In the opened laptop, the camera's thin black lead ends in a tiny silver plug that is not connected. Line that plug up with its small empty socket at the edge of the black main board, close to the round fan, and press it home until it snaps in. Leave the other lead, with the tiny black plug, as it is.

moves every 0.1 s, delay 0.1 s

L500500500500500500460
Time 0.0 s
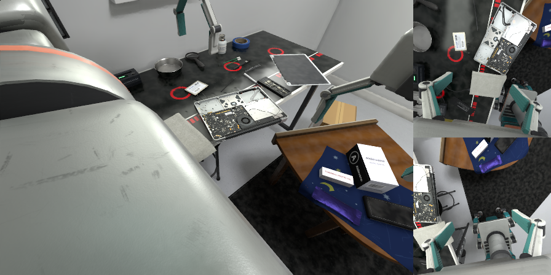C551 R567563299500600500559500420144e602499222 L493555386500600500559500420144e417483350

L505502500501501499460
L513505500501501498460
L524511499502503496460
L536515499504504495460
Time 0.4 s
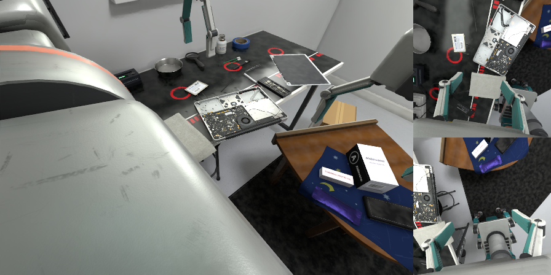C551 R567563299500600500559500420144e602499222 L496556386502600501559500419099e418483350

L545521499505505493460
L552524499506506491460
L555528500506507490461
L556531500506507489500
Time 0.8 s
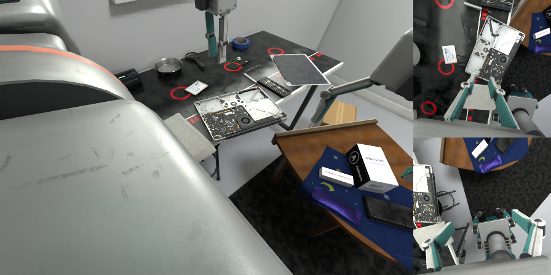C551 R567563299500600500559500420144e602499222 L511564386509599506554500416023e425484355

L555535499506507489500
L553537498506507489500
L550541499506508489500
L547544499506508488500
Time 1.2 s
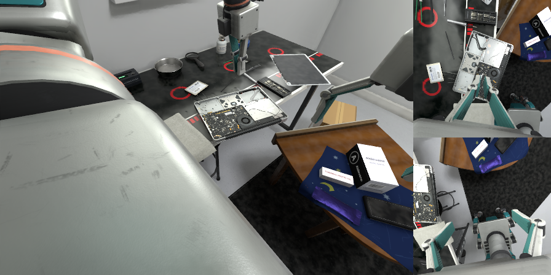C551 R567563298500600500559500420144e602499222 L529575385520597511547500412010e435488361

L541547499505507488500
L535548499504507489500
L527546499504506490500
L519543499503505492500e512523514
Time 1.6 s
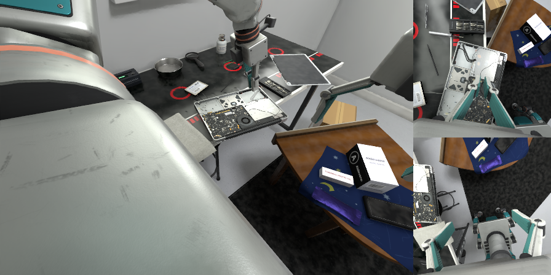C551 R567563298500600500559500420144e602499222 L543591385533593514539500408010e445494366

L511538499502503494500
L506531500
L503523500
L502516500
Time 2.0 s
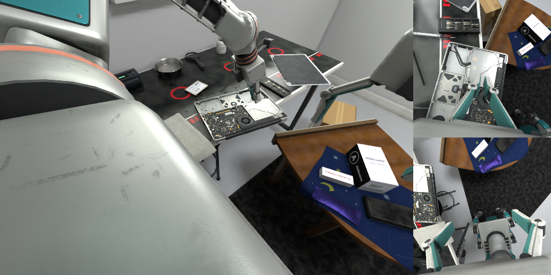C551 R567563299500600500559500420144e602499222 L547604385539591515536500407010e450500370

L501509500
L500505500
hold
hold
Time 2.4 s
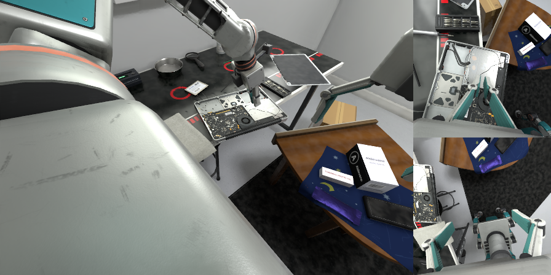C551 R567563299500600500559500420144e602499222 L548607385539591515536500407010e451502371

hold
L498507502500502500500
L496514504500505500500
L495518505500506500500
L496517504500507500500
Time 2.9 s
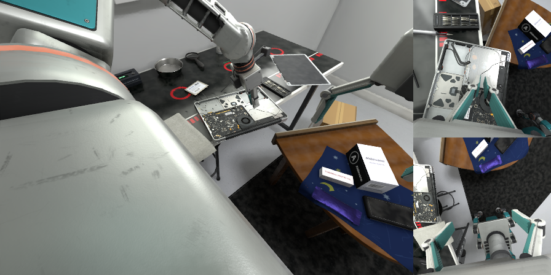C551 R567563299500600500559500420144e602499222 L547610385539591514533500406010e451504372

L497513503500507500500
L497510502500507500500
L498508502500507500500
L499505501500506499500
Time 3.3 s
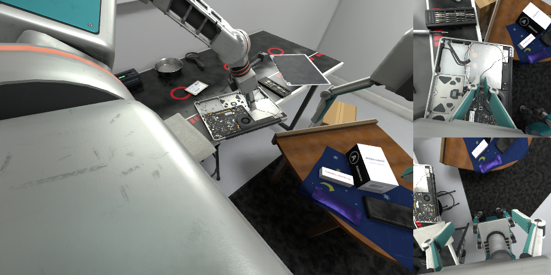C551 R567563299500600500559500420144e602499222 L546615386540591510525500403010e449508374

hold
L500501500500502500500
L500500500500501500500
hold
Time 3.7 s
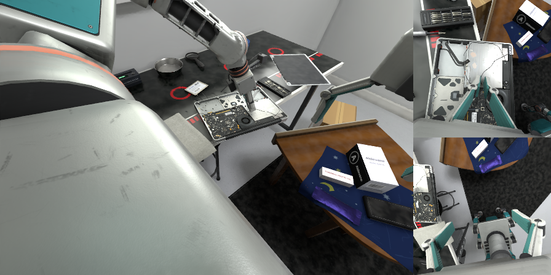C551 R567563299500600500559500420144e602499222 L546616387541591508521500402010e448510374

hold
hold
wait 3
L500500499500501500500
hold
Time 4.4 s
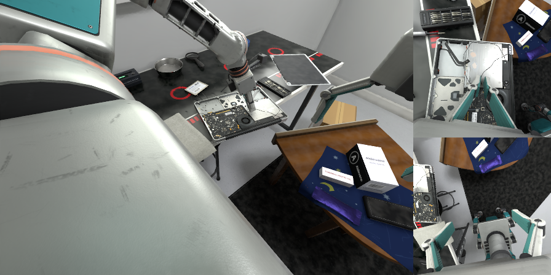C551 R567563299500600500559500420144e602499222 L545616386541591508520500402010e448511374

L500501499
L500502499
L500502499
L500502499
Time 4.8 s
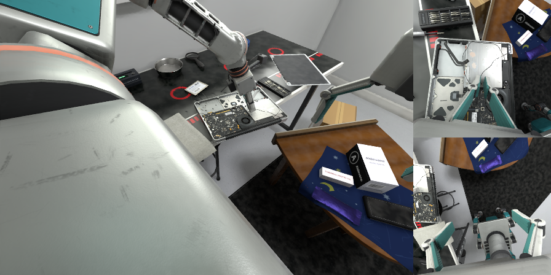C551 R567563299500600500559500420144e602499222 L545616386541591508519500402010e448511375

hold
L500501500
hold
L500501500500501500490
hold
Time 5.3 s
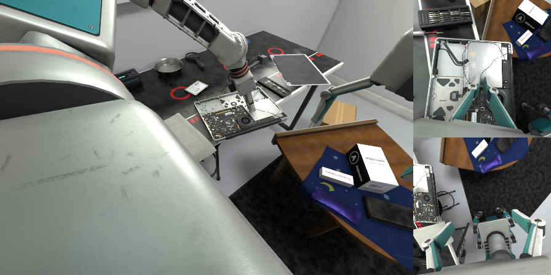C551 R567563299500600500559500420144e602499222 L546616386541591508519500402010e448511375

hold
hold
hold
hold
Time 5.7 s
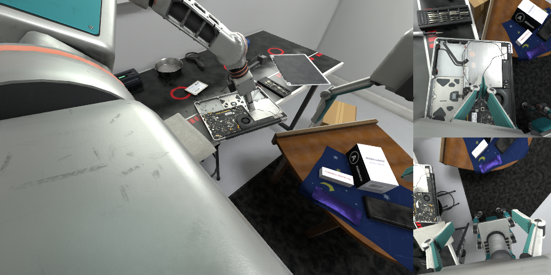C551 R567563299500600500559500420144e602499222 L545616386541591508519500402000e448511375

hold
hold
hold
L499498500500499499500
L498497500501498497500
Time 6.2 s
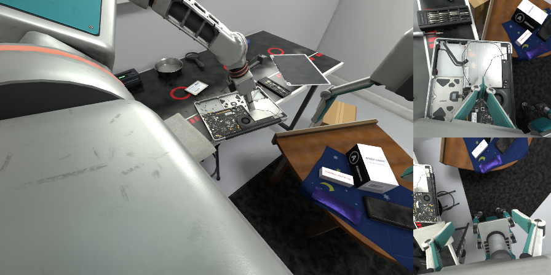C551 R567563299500600500559500420144e602499222 L545616386542591508519500402000e448511375

L497497499502496495500
L496497497503495492500
L494498495503494490500
L493499495503494488500
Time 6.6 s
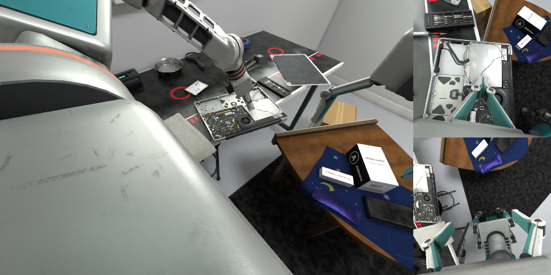C551 R567563299500600500559500420144e602499222 L544615386547587512523501403000e445511374

L493500494504494487500
L494500494504493487500
L495501495504493488500
L495500496503494489500
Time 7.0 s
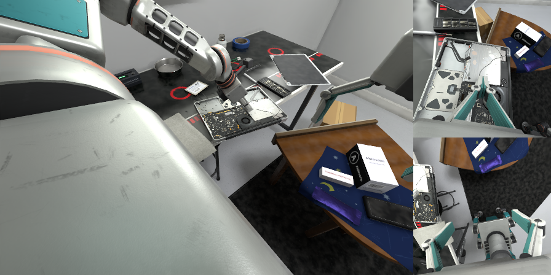C551 R567563299500600500559500420144e602499222 L542615383558579519531501405000e433519375

L496500497503495491500
L497500498502497494500
L498501499501498496500
hold
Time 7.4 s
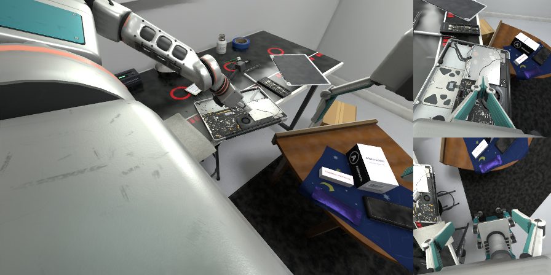C551 R567563299500600500559500420144e602499222 L541615383564573525536500407000e425529375

hold
L500500501500500500500
hold
hold
L500500500
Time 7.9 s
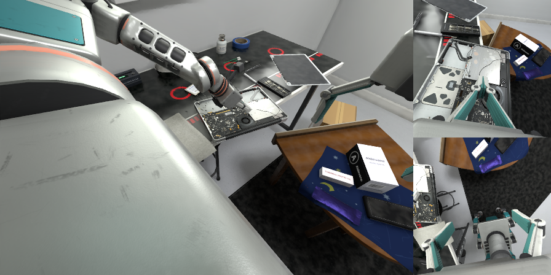C551 R567563299500600500559500420144e602499222 L541616383565572525536500407000e424530375

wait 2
L501498501
L503497502500500501514
L505498503499503505510
L506500504497505509500
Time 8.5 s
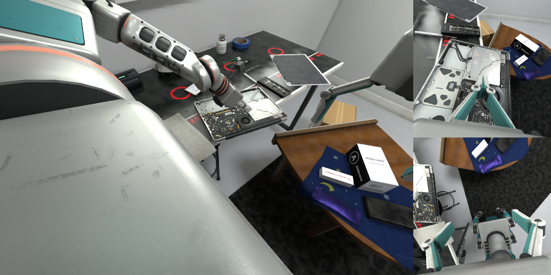C551 R567563299500600500559500420144e602499222 L541615383564573525536500407000e424530375

L506501504496507512500
L505500505496507513500
L505500505496507513500
L505499506496507513500
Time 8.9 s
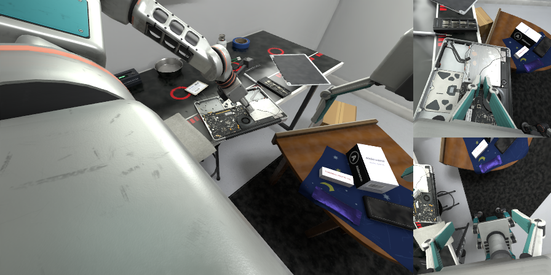C551 R567563299500600500559500420144e602499222 L543615384555581517529500404010e434518375

L506499506496507514500
L506499505497507513500
L505499502497505509500
hold
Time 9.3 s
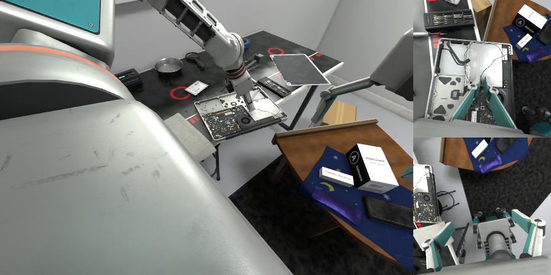C551 R567563299500600500559500420144e602499222 L545615386543590510521501402010e449506373

hold
hold
hold
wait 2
L500501500500505500500
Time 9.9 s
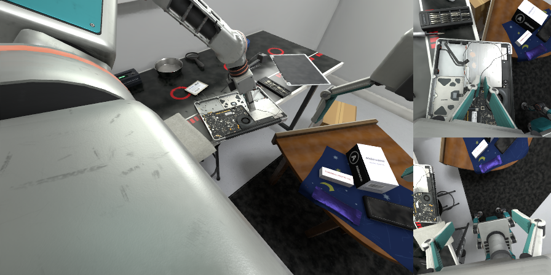C551 R567563299500600500559500420144e602499222 L545615386541591508519500402010e451506373

L500502500500510500500
L500502500500513500500
L500502500500513500500
L500502500500510500500
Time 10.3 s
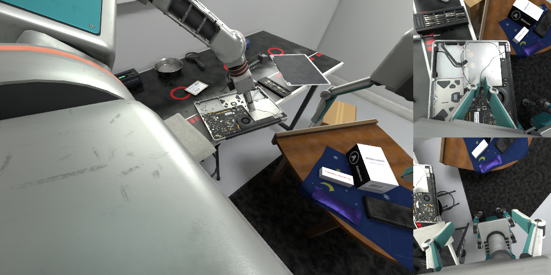C551 R567563299500600500559500420144e602499222 L545616386542591504511500401010e449509374

L500502500
L500502500
L500502500
hold
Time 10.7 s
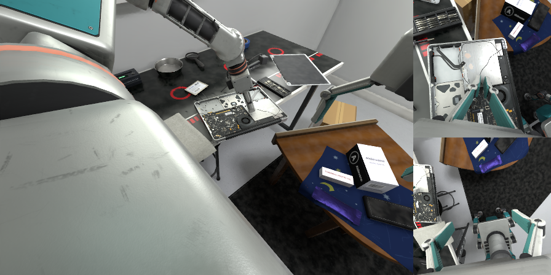C551 R567563299500600500559500420144e602499222 L545616386542591501502500400010e447512375

hold
L500502500500500500495
L500502500500500500495
L500502500500500500495
hold
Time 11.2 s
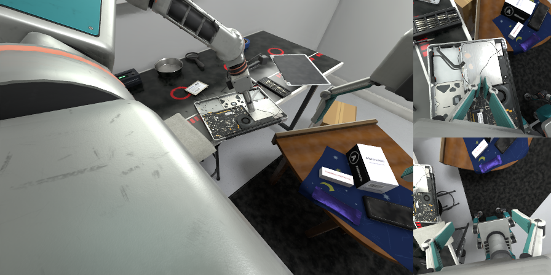C551 R567563299500600500559500420144e602499222 L545616386542591501502500400005e447513375

hold
hold
hold
hold
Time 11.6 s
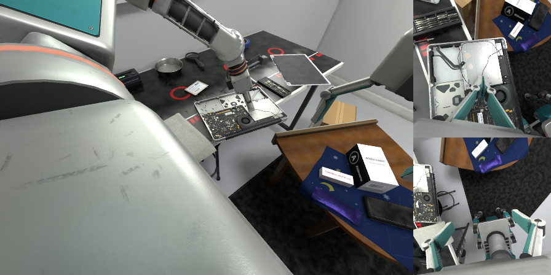C551 R567563299500600500559500420144e602499222 L545616386542591501502500400000e447513375

hold
hold
hold
hold
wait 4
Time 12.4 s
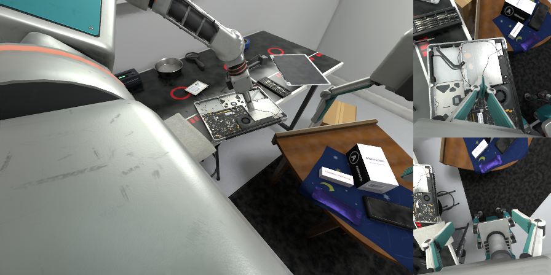C551 R567563299500600500559500420144e602499222 L545616386542591501502500400000e447513375

hold
hold
hold
hold
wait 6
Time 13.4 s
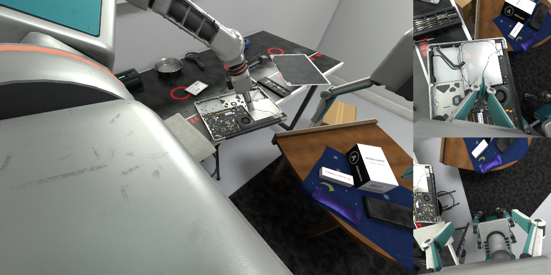C551 R567563299500600500559500420144e602499222 L545616386542591501502500400000e447513375

hold
hold
hold
hold
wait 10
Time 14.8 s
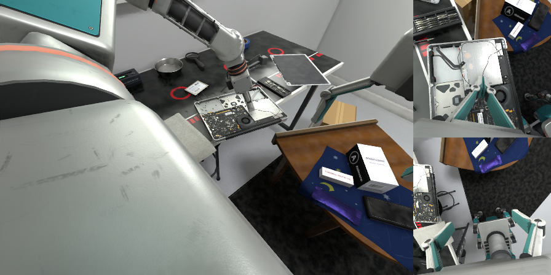C551 R567563299500600500559500420144e602499222 L545616386542591501502500400000e447513375

hold
hold
hold
hold
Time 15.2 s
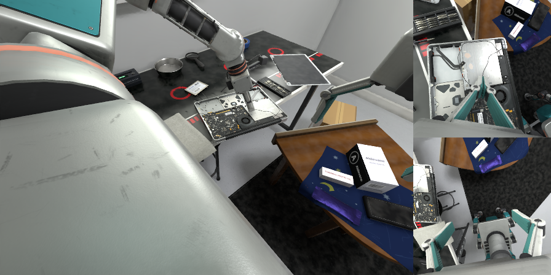C551 R567563299500600500559500420144e602499222 L545616386542591501502500400000e447513375

hold
hold
hold
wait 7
L500500500500498498500
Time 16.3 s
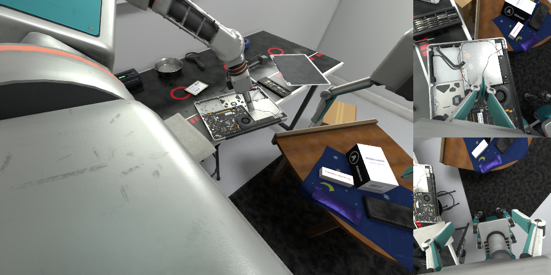C551 R567563299500600500559500420144e602499222 L545616386542591501502500400000e447513375

L500499500501495496500
L499498500502491492500
L498497499503489489500e488492496
L498497497502487487500e478505499
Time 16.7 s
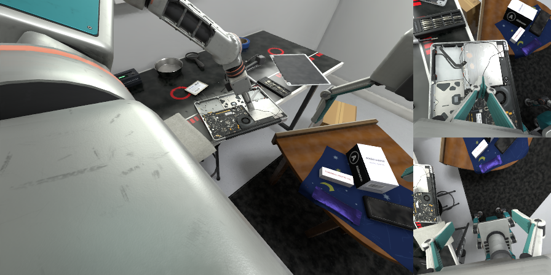C551 R567563299500600500559500420144e602499222 L545616386547588505509501400000e446511375

L498498496502486486500e467523503
Re500501501 L498500497502486486500e461540505
L499498499503486486500
L499498500503488488500e469538501
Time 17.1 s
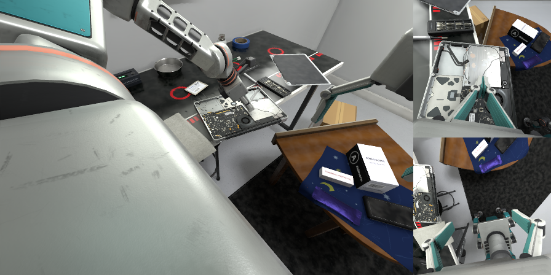C552 R567563296500600500560500420144e603500220 L544616382558580516525501403000e436517372

L499498500503490490500
L499498500502493493500
hold
hold
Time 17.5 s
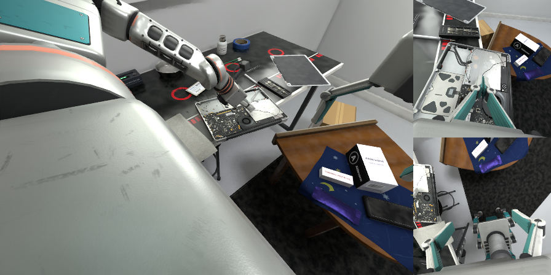C551 R568564299500600500559500420144e603500223 L545616385564573524535500406000e429529376

hold
hold
hold
hold
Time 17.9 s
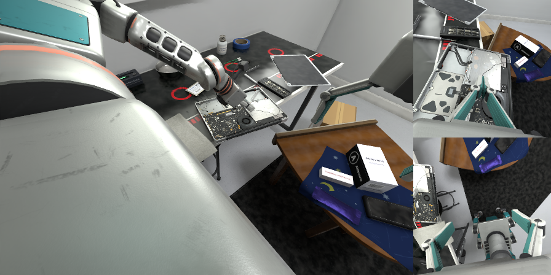C551 R568564299500600500559500420144e603500222 L545616385565572525536500407000e428530376

hold
hold
hold
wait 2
L501501500498501506510
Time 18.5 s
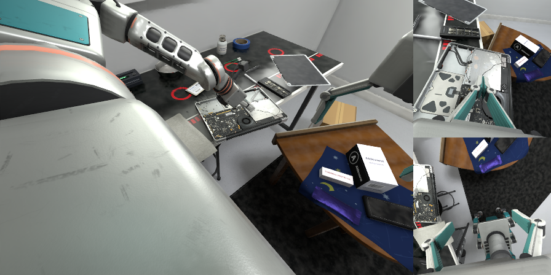C551 R568564299500600500559500420144e603500222 L545616385565572525536500407000e428530376

L503501500495502512500
L504500501494503516500
L504500501494503517500
L503499502494503518500
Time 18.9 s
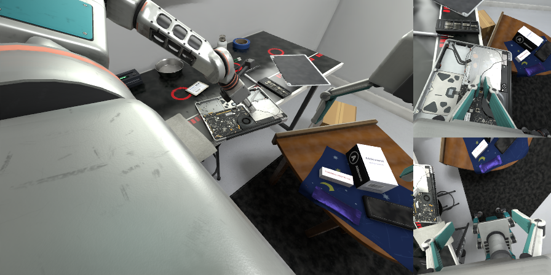C551 R568564299500600500559500420144e603500222 L545617385556581520533500406010e435522376

L503499501494503517500
L503498500495502512500
hold
hold
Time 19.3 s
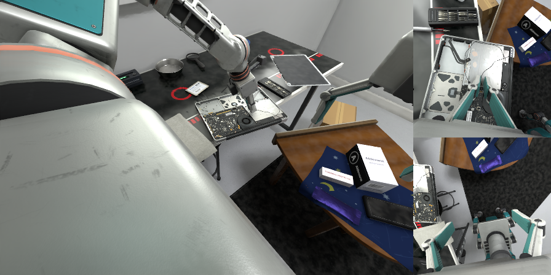C551 R568564299500600500559500420144e602500223 L546616386541590513530500405010e450509374

hold
hold
hold
hold
L500501500
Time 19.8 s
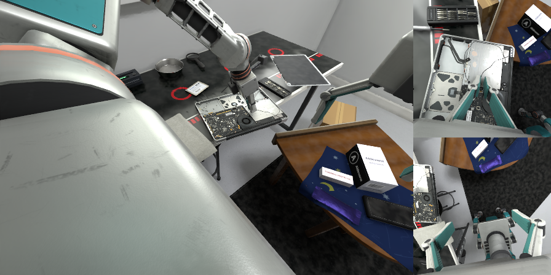C551 R568564299500600500559500420144e603500222 L546616386540591512530500405010e452508374

L500502499500501500500
L500503499
L500503500
L500502500
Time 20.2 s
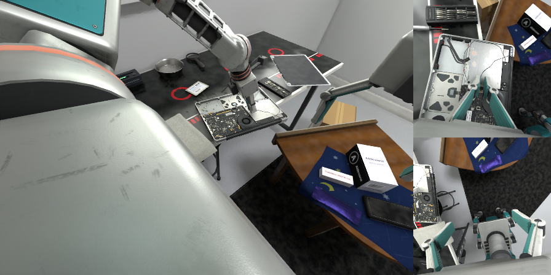C551 R568564299500600500559500420144e603500222 L546617386540591512529500404010e452508374

hold
L500501500
L500501500500500500490
hold
hold
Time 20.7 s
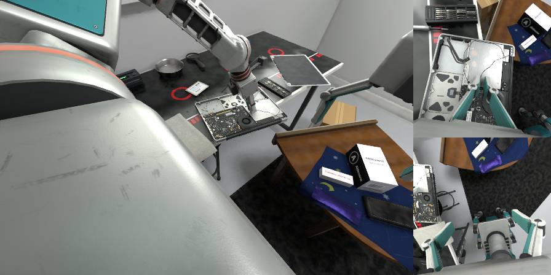C551 R568564299500600500559500420144e603500222 L546617386540591512529500404010e452508374

hold
hold
hold
hold
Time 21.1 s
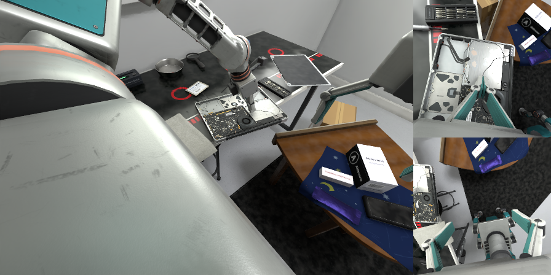C551 R568564299500600500559500420144e603500222 L546617386540591512529500404000e452509374

hold
hold
L500499500
L500498500500499500500
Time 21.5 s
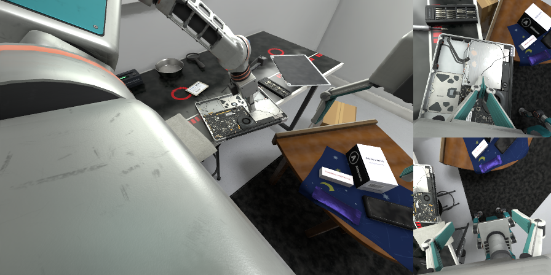C551 R568564299500600500559500420144e603500222 L546617386540591512529500404000e452509374

L500497500500495500500
L500498501500490500514
L500499501500486500509
L500500501500485500500
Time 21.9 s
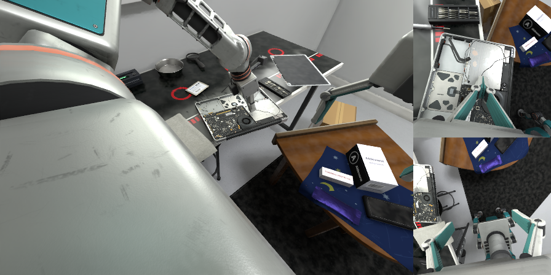C551 R568564299500600500559500420144e603500222 L546617386540591514534500406000e453507373

L500501500501489500500
hold
L500502500
hold
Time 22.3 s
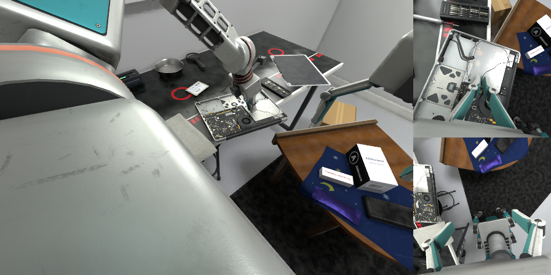C551 R568564299500600500559500420144e603500222 L546617386537591520547500412008e456505372

hold
hold
L500500500500500500503
L500500500499500500503
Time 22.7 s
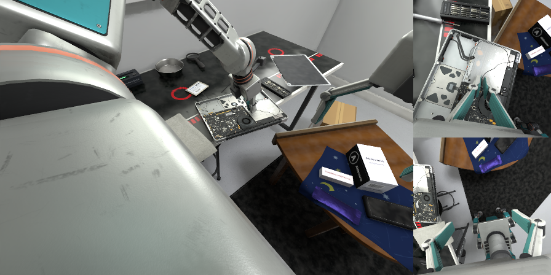C551 R568564299500600500559500420144e603500222 L546617386537591520547500412008e457505372

L500501500499500500503
L499501499500500500496
hold
hold
